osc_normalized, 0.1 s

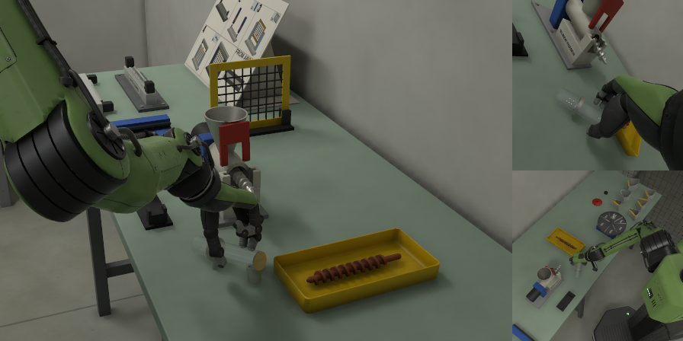R 318 -422 38, -4 -18 -98, 94 -33 2, 46, tips 15 16 125, 24 77 125, 6 77 125, -10 40 66. Camera -498 -746 615, 84 30 -45, 34 -94 1

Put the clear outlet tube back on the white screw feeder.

[-0.003, -0.002, -0.003, 0.000, 0.000, 0.000, 0.04, 0.000, 0.000, 0.000, 0.000, 0.000, 0.000, 0.000, 0.000, 0.000, 0.000, 0.000, 0.000]
